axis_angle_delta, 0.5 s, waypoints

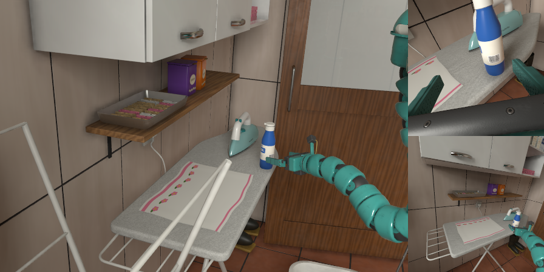R 472 -428 972, 80 -56 -21, -58 -81 -4, 110. Camera 272 985 1567, 32 -88 -35, -94 -35 4

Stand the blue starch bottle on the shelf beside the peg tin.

position: -1.6 -2.3 1.1; rotation: -0.46 0.34 -0.82 3.5
